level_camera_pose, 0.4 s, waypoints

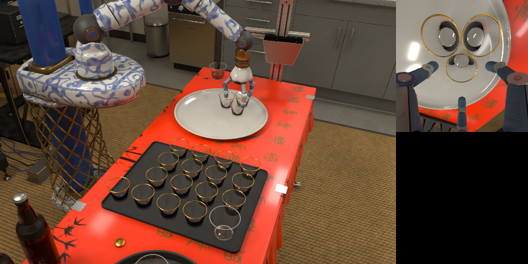R 183 772 1325, 0 100 0, 92 0 -39, 100, tips 0 -58 147, 50 29 146, -50 29 146. Base. Camera 865, 1 58 81, 100 -1 0
R546693581500600500592500461100t500500500i500500500m500500500 B500500500

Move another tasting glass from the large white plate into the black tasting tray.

R546697581500600500592500461080t500511500i490494500m510494500
